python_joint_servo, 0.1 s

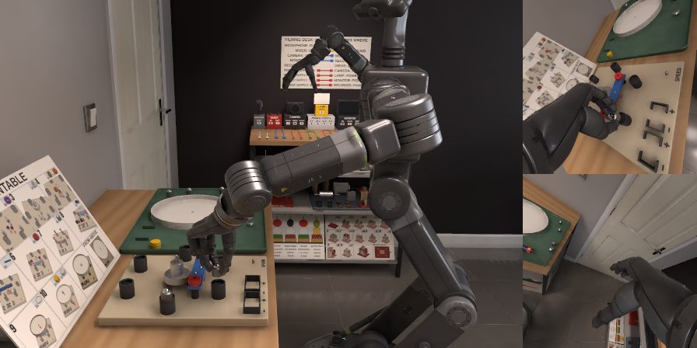R joints 73 87 -30 135 -88 96 -133, 305 -328 354, 0 0 -100, 100 0 0, 96, tips 15 -12 123, 21 106 124, 4 106 125, -13 107 122, -28 104 102. L joints 77 100 -98 81 133 -51 -69, 317 604 93, 0 0 -100, -87 50 0, 14, tips 16 -31 124, 24 -60 125, 6 -59 125, -11 -43 56, -21 -42 51. Torso joints 360. Base. Camera 40 1368 524, 23 -93 -28, -97 -24 1
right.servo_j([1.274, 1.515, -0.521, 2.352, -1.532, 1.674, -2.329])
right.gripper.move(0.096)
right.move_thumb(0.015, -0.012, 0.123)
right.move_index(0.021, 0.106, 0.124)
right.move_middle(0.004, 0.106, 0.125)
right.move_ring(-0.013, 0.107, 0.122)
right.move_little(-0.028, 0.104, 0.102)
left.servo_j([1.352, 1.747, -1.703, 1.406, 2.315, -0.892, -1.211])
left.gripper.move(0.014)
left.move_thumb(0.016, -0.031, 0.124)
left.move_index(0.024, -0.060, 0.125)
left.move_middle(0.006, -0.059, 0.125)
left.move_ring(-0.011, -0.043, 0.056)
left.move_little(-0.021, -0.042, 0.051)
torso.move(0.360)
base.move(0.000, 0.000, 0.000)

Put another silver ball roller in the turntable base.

left.servo_j([1.344, 1.738, -1.722, 1.398, 2.330, -0.871, -1.231])
left.gripper.move(0.000)
left.move_thumb(0.016, -0.044, 0.120)
left.move_index(0.023, -0.055, 0.123)
left.move_middle(0.006, -0.052, 0.122)
